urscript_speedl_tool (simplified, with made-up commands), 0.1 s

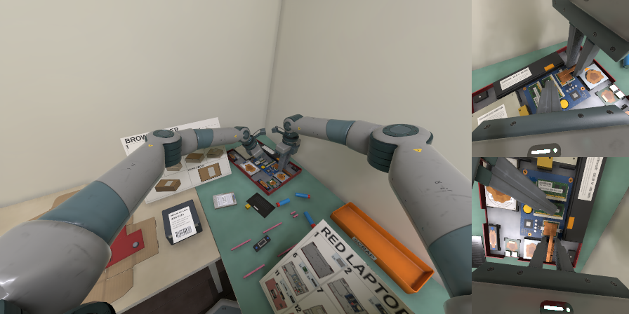R 245 586 595, 0 100 0, 80 0 61, 22. L 183 584 652, 63 76 17, 26 0 -97, 0. Base. Head 8 41. Camera 621, 0 65 76, 100 0 0

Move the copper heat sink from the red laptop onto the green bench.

right: speedl(in_tool([0.000, 0.000, 0.000, 0.00, 0.00, 0.00]), a=5)
right: rq_move(255)
left: speedl(in_tool([0.000, 0.000, 0.000, 0.00, 0.00, 0.00]), a=5)
left: rq_move(255)
set_base([0.000, 0.000, 0.00])
set_head([0.00, 0.00])
